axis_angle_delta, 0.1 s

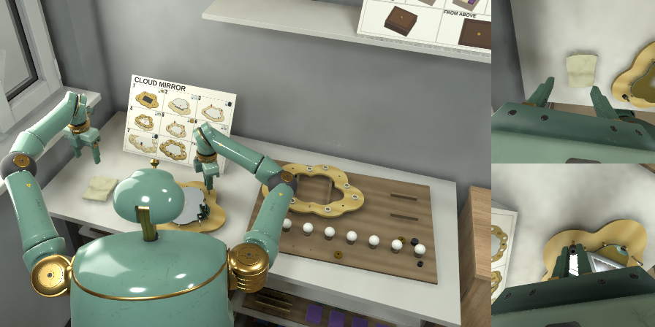R 602 -139 61, 0 0 -100, -96 -29 0, 14. L 674 269 141, 0 -1 -100, -46 -89 0, 70. Base. Camera -585 -162 1163, 76 -7 -65, -7 -100 2

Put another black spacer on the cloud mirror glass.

right position: 0.0 0.0 -0.5; gripper: 0.0
left position: 0.0 0.0 0.0
base: 0.0 0.0 0.0
